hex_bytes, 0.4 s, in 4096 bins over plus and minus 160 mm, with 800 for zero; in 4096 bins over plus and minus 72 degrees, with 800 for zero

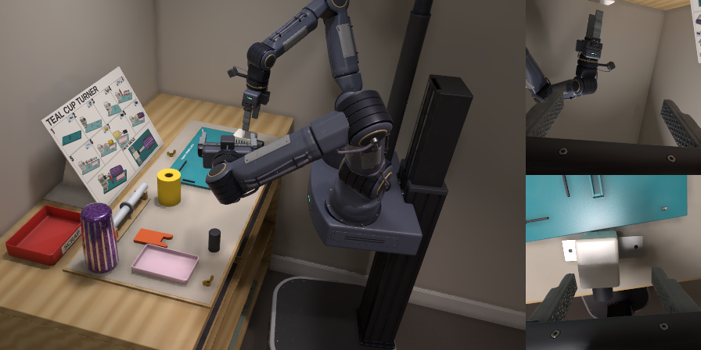R 24 732 1427, -8 100 3, 31 -1 95, 84. L -34 603 1071, -3 7 100, -100 4 -4, 110. Base. Camera 892, 5 55 83, 100 -9 0

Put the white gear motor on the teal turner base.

8057558A58008398193C8800800800800800800000800800800
